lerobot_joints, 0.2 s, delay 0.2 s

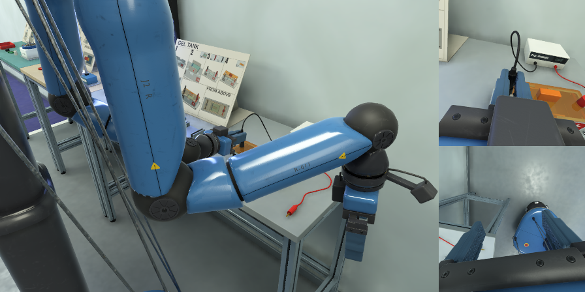R joints 26 -6 115 0 -103 -147, 385 -364 161, 11 -5 -99, -85 -52 -6, 94. L joints -32 -12 78 -99 -44 114, 489 136 100, 96 20 -20, 20 -98 0, 13. Torso joints 830. Base. Camera -57 -587 619, 46 72 -52, 83 -55 -3
{"right_j1.pos": 25.8, "right_j2.pos": -5.5, "right_j3.pos": 115.4, "right_j4.pos": 0.0, "right_j5.pos": -103.2, "right_j6.pos": -147.3, "right_grip.pos": 100, "left_j1.pos": -32.3, "left_j2.pos": -12.4, "left_j3.pos": 77.5, "left_j4.pos": -99.3, "left_j5.pos": -43.5, "left_j6.pos": 114.0, "left_grip.pos": 14, "t1.pos": 830.5, "forward.pos": 0.0, "left.pos": 0.0, "turn_left.pos": 0.0}

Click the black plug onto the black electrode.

{"right_j1.pos": 25.6, "right_j2.pos": -5.3, "right_j3.pos": 115.1, "right_j4.pos": -0.1, "right_j5.pos": -103.3, "right_j6.pos": -147.1, "right_grip.pos": 100, "left_j1.pos": -32.1, "left_j2.pos": -11.1, "left_j3.pos": 73.9, "left_j4.pos": -101.2, "left_j5.pos": -43.6, "left_j6.pos": 116.7, "left_grip.pos": 0, "t1.pos": 830.0, "forward.pos": 0.0, "left.pos": 0.2, "turn_left.pos": 0.0}
